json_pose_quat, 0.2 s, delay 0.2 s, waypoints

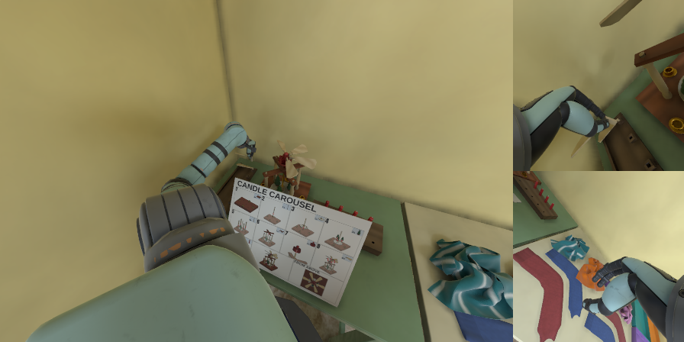R 482 -416 334, 9 -3 -100, 80 59 5, 32, tips 13 17 104, 20 61 105, 6 62 105. L 331 671 179, -1 5 -100, -80 -60 -3, 0, tips 13 -33 104, 14 -45 105, 6 -38 53. Base. Head 61 41. Camera 52 74 678, 34 66 -67, 87 -48 -3
{"right": {"position": [0.482, -0.416, 0.334], "rotation": [0.045, 0.451, 0.891, 0.008], "gripper": 0.032, "thumb": [0.013, 0.017, 0.104], "index": [0.020, 0.061, 0.105], "middle": [0.006, 0.062, 0.105]}, "left": {"position": [0.331, 0.671, 0.179], "rotation": [0.021, -0.894, 0.446, 0.014], "gripper": 0.000, "thumb": [0.013, -0.033, 0.104], "index": [0.014, -0.045, 0.105], "middle": [0.006, -0.038, 0.053]}, "base": [0.000, 0.000, 0.000], "head": [1.066, 0.718]}

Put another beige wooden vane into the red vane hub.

{"right": {"position": [0.482, -0.417, 0.334], "rotation": [0.042, 0.454, 0.890, 0.006], "gripper": 0.033, "middle": [0.006, 0.062, 0.106]}, "left": {"position": [0.357, 0.608, 0.254], "rotation": [0.034, -0.896, 0.442, 0.027], "thumb": [0.014, -0.042, 0.101], "index": [0.016, -0.035, 0.101]}, "head": [1.059, 0.719]}
